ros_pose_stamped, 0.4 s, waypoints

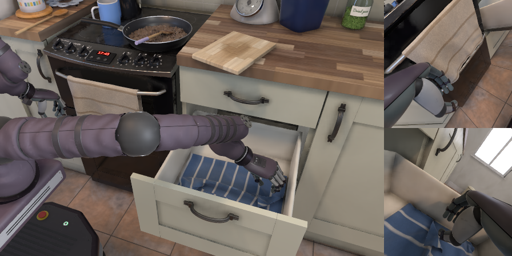R 438 -824 574, 12 -24 -96, 3 -97 25, 26, tips 15 21 140, 21 63 140, 4 62 140, -13 63 136, -28 66 121. L 416 17 647, 0 0 -100, -92 38 0, 25, tips 15 -22 140, 21 -61 141, 4 -62 141, -13 -62 136, -27 -65 120. Camera -300 -817 1391, 72 26 -64, 34 -94 0
right_pose: {position: {x: 0.4376, y: -0.8237, z: 0.5745}, orientation: {x: 0.991, y: 0.024, z: 0.058, w: 0.122}}
right_gripper: {position: 0.0263}
right_thumb: {thumb_x: 0.0148, thumb_y: 0.0212, thumb_z: 0.1397}
right_index: {index_x: 0.0211, index_y: 0.0626, index_z: 0.1403}
right_middle: {middle_x: 0.0039, middle_y: 0.0624, middle_z: 0.1403}
right_ring: {ring_x: -0.0127, ring_y: 0.0631, ring_z: 0.1358}
right_little: {little_x: -0.0276, little_y: 0.0660, little_z: 0.1208}
left_pose: {position: {x: 0.4164, y: 0.0173, z: 0.6466}, orientation: {x: 0.555, y: -0.832, z: 0.002, w: 0.001}}
left_gripper: {position: 0.0248}
left_thumb: {thumb_x: 0.0147, thumb_y: -0.0219, thumb_z: 0.1400}
left_index: {index_x: 0.0211, index_y: -0.0614, index_z: 0.1408}
left_middle: {middle_x: 0.0042, middle_y: -0.0619, middle_z: 0.1407}
left_ring: {ring_x: -0.0127, ring_y: -0.0622, ring_z: 0.1355}
left_little: {little_x: -0.0271, little_y: -0.0649, little_z: 0.1204}

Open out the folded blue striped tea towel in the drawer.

right_pose: {position: {x: 0.4376, y: -0.8238, z: 0.5744}, orientation: {x: 0.991, y: 0.024, z: 0.058, w: 0.122}}
right_gripper: {position: 0.0266}
right_thumb: {thumb_x: 0.0148, thumb_y: 0.0208, thumb_z: 0.1394}
right_index: {index_x: 0.0215, index_y: 0.0626, index_z: 0.1401}
right_middle: {middle_x: 0.0041, middle_y: 0.0629, middle_z: 0.1400}
right_ring: {ring_x: -0.0129, ring_y: 0.0632, ring_z: 0.1359}
right_little: {little_x: -0.0276, little_y: 0.0662, little_z: 0.1206}
left_pose: {position: {x: 0.4162, y: 0.0244, z: 0.6450}, orientation: {x: 0.560, y: -0.828, z: 0.000, w: 0.000}}
left_gripper: {position: 0.0251}
left_thumb: {thumb_x: 0.0149, thumb_y: -0.0216, thumb_z: 0.1403}
left_index: {index_x: 0.0208, index_y: -0.0616, index_z: 0.1410}
left_middle: {middle_x: 0.0042, middle_y: -0.0618, middle_z: 0.1407}
left_little: {little_x: -0.0275, little_y: -0.0649, little_z: 0.1211}
